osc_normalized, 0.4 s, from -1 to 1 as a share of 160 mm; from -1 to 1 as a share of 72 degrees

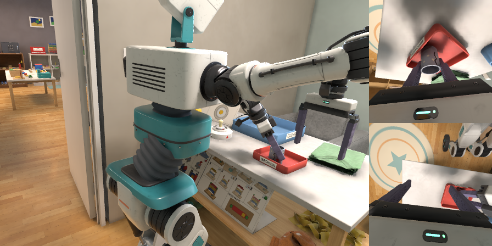R 300 -420 163, 0 0 -100, 14 99 0, 128. L 408 -263 47, 33 -47 -82, 82 58 0, 54. Base. Camera -518 -610 460, 68 66 -32, 71 -70 5

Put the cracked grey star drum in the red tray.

[0.000, 0.000, 0.000, 0.000, 0.000, 0.000, -1.00, 0.000, 0.000, 0.000, 0.000, 0.000, 0.000, -0.31, 0.000, 0.000, 0.000]
